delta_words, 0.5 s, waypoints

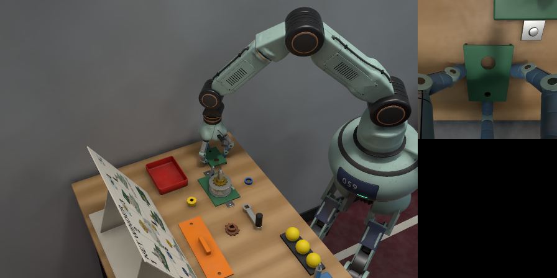R 10 1103 1209, 1 100 0, -100 1 6, 63, tips 0 -39 146, 35 21 147, -33 19 146. Base. Camera 1118, 0 65 76, 100 0 0

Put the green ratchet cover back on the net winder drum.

R left 1 up 66 near 6 close 15t500506499i493494498m505497499
